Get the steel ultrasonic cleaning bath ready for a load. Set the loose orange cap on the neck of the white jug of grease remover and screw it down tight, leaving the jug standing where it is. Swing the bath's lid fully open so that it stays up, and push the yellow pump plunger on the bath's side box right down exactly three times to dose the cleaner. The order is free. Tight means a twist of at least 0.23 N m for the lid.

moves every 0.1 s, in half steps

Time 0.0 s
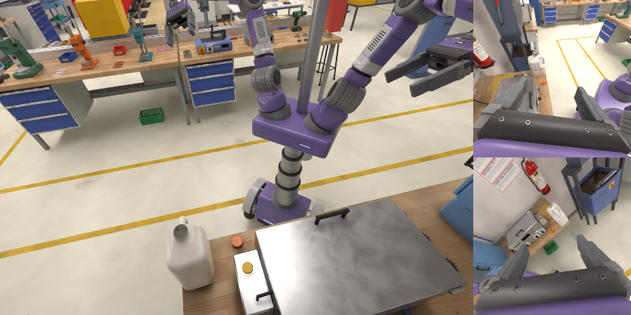C545 R443560467507555417409537517094e512542526 L589563365413549496505516599094e634538442

L500500500500500500460
L487502487496498501460
L467504467491494503460
L448508446487492505460
L432512432483488506462
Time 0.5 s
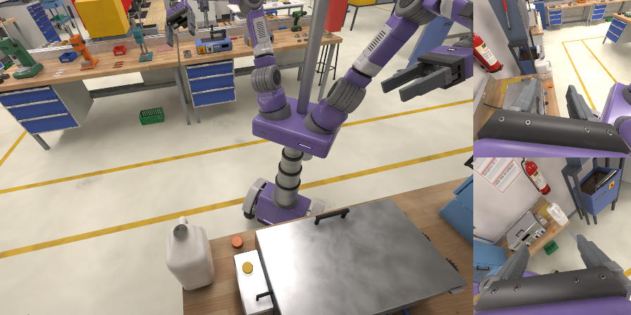C545 R443560467507555417409537517094e512542526 L581564356412546488500524597054e632538439

L427516428480484505500
L428520425480482505500
L428524425482480504500
L428530427484478501500
L433540428485476499500
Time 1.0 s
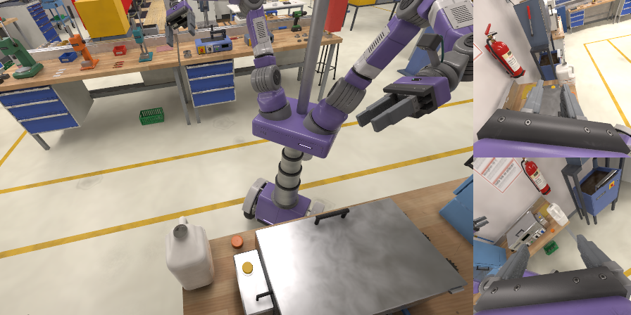C545 R443560467507555417409537517094e512542526 L560571336415540466483539590035e628537429

L436548431487472498500
L442560437489470493500
L449570445492468490500
L459580455495468485500
L471586466500470481500
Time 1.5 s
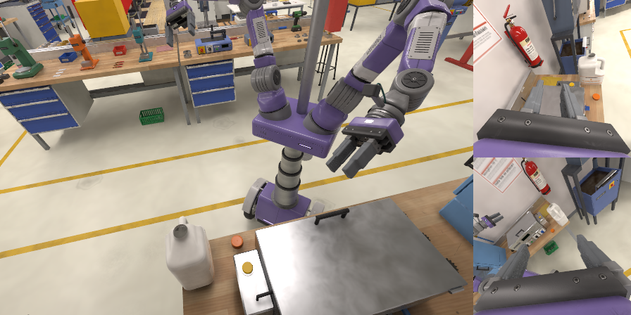C545 R443560467507555417409537517094e512542526 L547589321432545442463548580035e620537418

L483584481501472478500
L493578492503476478500
L499574503505480477500e486508471
L503576509506480475500e486510471
L512578515507480472500
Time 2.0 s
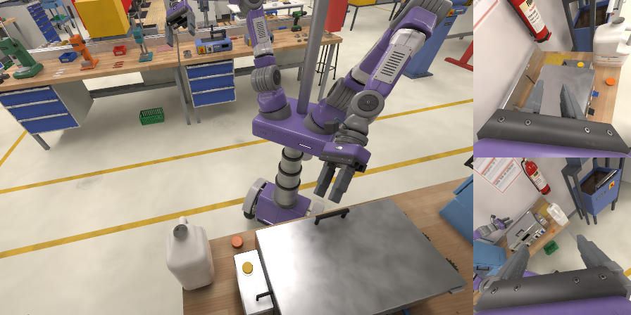C545 R443560467507555417409537517094e512542526 L546611320458560432459554573035e614539410

L511576526509484470500
L517572532510486469500
L523568536510488469500
L527562541510488467500
L530554545512490466500
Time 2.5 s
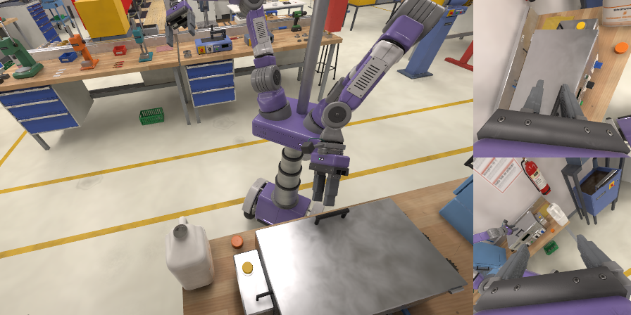C545 R443560467507555417409537517094e512542526 L551628329483573434466558574035e608541405

L531550546512492468500
L531544548512494468500
L531536546512496468500
L528526539510498473500
L521516531508498480500
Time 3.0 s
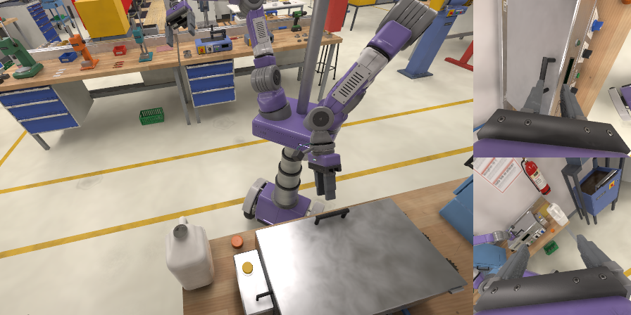C545 R443560467507555417409537517094e512542526 L560639342511581443480558579035e603542402

L510508518505498490500
hold
hold
L501504496
L499520490
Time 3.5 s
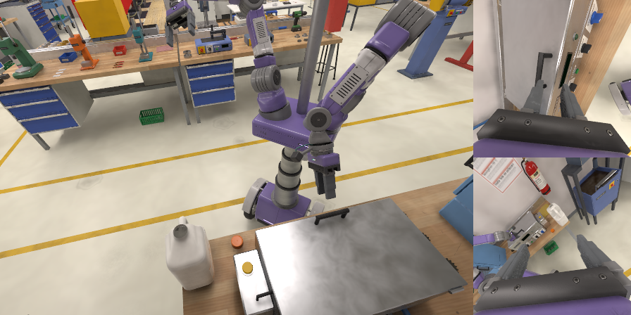C545 R443560467507555417409537517094e512542526 L561641343513582444481558580035e602542402

L499538484
L499546477
L500544475
L502536476
L503524478
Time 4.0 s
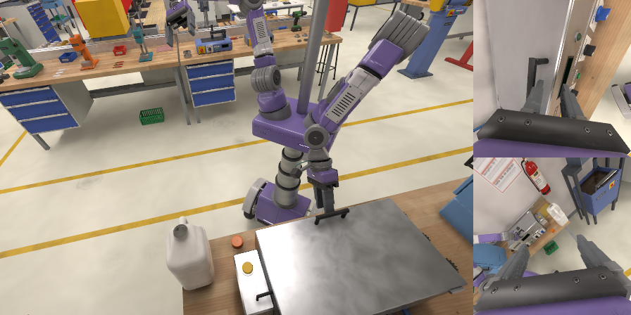C545 R443560467507555417409537517094e512542526 L561652337513582444481557580035e596547394

L505490479498502501500
L505456479496502499500
L507424472490500497500
L509406459489500498500
L513404445489500498500
